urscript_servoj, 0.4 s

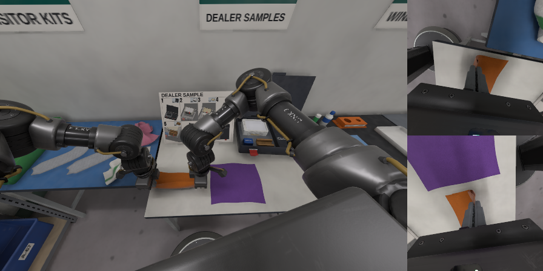R joints 90 8 -115 121 -68 -13 127, 371 -87 66, 1 0 -100, -96 29 0, 2. L joints 92 14 -118 112 -63 -8 79, 429 118 63, 0 0 -100, 96 -29 0, 2. Torso joints 771. Base. Head -17 48. Camera 126 -23 665, 64 -20 -75, -29 -96 0
servoj([1.5675, 0.1475, -2.0136, 2.1063, -1.1837, -0.2300, 2.2113]) # right
rq_move(250) # right
servoj([1.6119, 0.2390, -2.0677, 1.9570, -1.1046, -0.1408, 1.3818]) # left
rq_move(250) # left
set_torso([0.771])
set_base([0.000, 0.000, 0.0000])
set_head([-0.2984, 0.8408])

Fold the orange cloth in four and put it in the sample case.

servoj([1.4689, 0.0684, -2.0751, 2.1204, -1.1740, -0.3542, 2.3017]) # right
rq_move(255) # right
servoj([1.5192, 0.2519, -2.1132, 2.0307, -1.0871, -0.2827, 1.4306]) # left
rq_move(253) # left
set_base([0.000, 0.000, -0.0001])
set_head([-0.2965, 0.8407])
